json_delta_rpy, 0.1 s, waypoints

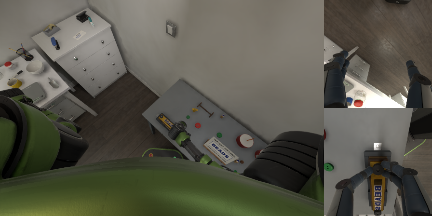R 314 -100 66, -1 1 -100, -83 56 1, 16, tips 0 -19 145, 12 15 146, -12 14 146. L 251 741 262, 0 0 -100, -100 0 0, 126, tips 0 75 145, 12 -74 147, -12 -74 147. Base. Camera 90 7 1029, 39 3 -92, 8 -100 0

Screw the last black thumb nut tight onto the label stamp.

{"right": {"position": {"x": 0.1, "y": 0.4, "z": 1.2}, "rotation": {"roll": -0.5, "pitch": -0.4, "yaw": -35.5}, "grip": 0.02, "thumb": {"thumb_x": 0.0, "thumb_y": 9.5, "thumb_z": -3.0}, "index": {"index_x": 0.0, "index_y": -8.0, "index_z": -3.0}, "middle": {"middle_x": 0.0, "middle_y": -6.8, "middle_z": -2.8}}, "left": {"position": {"x": -0.1, "y": -0.3, "z": 0.2}, "rotation": {"roll": 0.0, "pitch": -0.1, "yaw": 0.0}}, "base": {"forward": -0.1, "left": -0.2, "turn_left": 0.1}}
